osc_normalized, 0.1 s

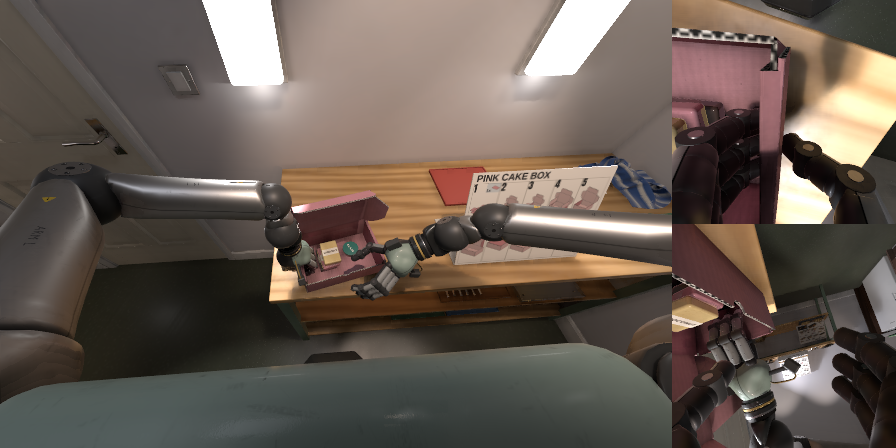R 355 -80 968, -10 84 -53, -98 0 19, 82, tips 0 -51 145, 23 49 147, 0 49 147, -23 49 146. L 435 85 855, 8 -4 -100, -21 98 -6, 5, tips 0 6 144, 23 -17 146, 0 -17 146, -23 -17 146. Base. Head -4 54. Camera 127 -6 1501, 59 -4 -81, -7 -100 0

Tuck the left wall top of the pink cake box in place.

[-0.045, 0.115, -0.038, 0.025, -0.007, 0.049, -0.66, 0.000, -0.023, 0.000, 0.000, 0.023, 0.000, 0.000, 0.023, 0.001, 0.000, 0.017, 0.001, 0.002, 0.001, -0.001, 0.000, 0.000, 0.000, 1.00, 0.000, 0.000, 0.000, 0.000, 0.000, 0.000, 0.000, 0.000, 0.000, 0.000, 0.000, 0.000, 0.000, 0.000, 0.000, 0.000, 0.000]
